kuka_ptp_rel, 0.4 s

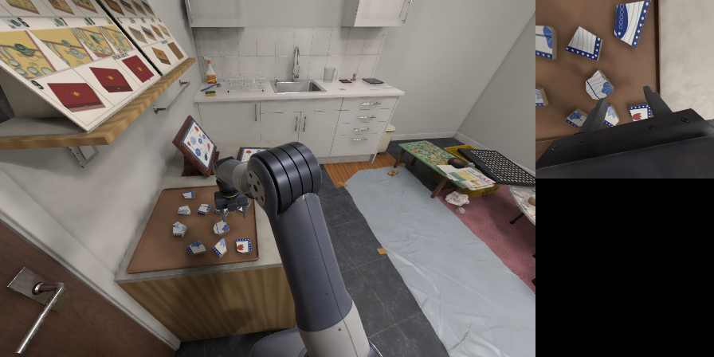R joints -26 43 72 0 65 18, 527 226 904, 0 0 -100, 14 -99 0, 67. Torso joints 455. Base. Camera 26 146 1492, 77 -7 -63, -10 -100 0

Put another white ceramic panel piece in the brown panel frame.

PTP_REL {A1 -8.06, A2 7.09, A3 -12.04, A4 -0.48, A5 4.70, A6 3.85}
